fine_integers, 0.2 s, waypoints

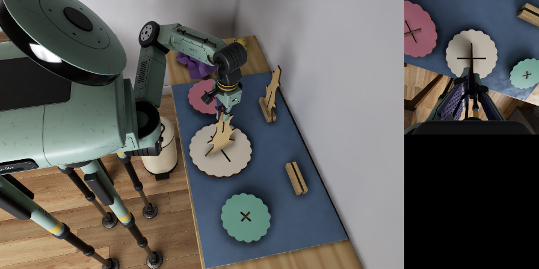R 503 41 240, 0 0 -100, 34 -94 0, 5. Base. Camera 313 -532 999, 11 55 -82, 98 -19 0
50268,4056,24042,-30933,-5429,-38,518,0,0,0

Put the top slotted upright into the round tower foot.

50268,4056,24192,-30911,-5423,-15,0,-72,1,1
